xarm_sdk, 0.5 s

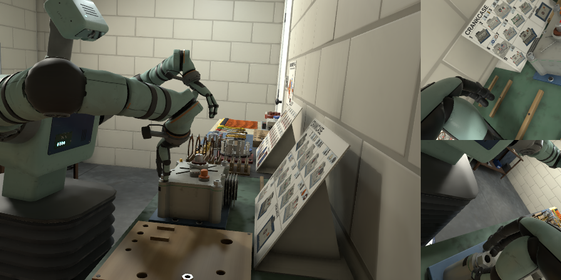R 398 -34 981, 0 1 -100, -57 82 1, 28, tips 13 20 105, 18 59 106, 3 60 105. L 365 361 1093, 1 0 -100, -98 19 -1, 66, tips 13 0 105, 20 -79 106, 5 -78 105. Camera 741 -872 1241, -26 95 -18, 96 28 6
right.set_servo_cartesian([397.6, -34.0, 980.9, 179.7, 0.3, -145.0])
right.set_gripper_position(291)
right.move_thumb(12.7, 19.5, 104.8)
right.move_index(18.2, 59.4, 105.8)
right.move_middle(3.3, 60.1, 105.4)
left.set_servo_cartesian([365.1, 360.5, 1092.9, -179.7, 0.0, -101.2])
left.set_gripper_position(697)
left.move_thumb(12.8, 0.0, 104.7)
left.move_index(19.9, -78.8, 105.7)
left.move_middle(5.1, -78.5, 105.1)

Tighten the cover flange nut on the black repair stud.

right.set_servo_cartesian([398.1, -33.1, 980.8, 180.0, 0.1, -119.1])
right.set_gripper_position(290)
right.move_thumb(12.9, 19.6, 104.8)
right.move_middle(3.4, 60.6, 105.1)
left.set_servo_cartesian([364.8, 361.1, 1092.7, -179.7, 0.0, -101.2])
left.set_gripper_position(698)
left.move_thumb(13.0, 0.5, 104.8)
left.move_index(19.9, -78.9, 105.7)
left.move_middle(5.9, -78.6, 105.2)
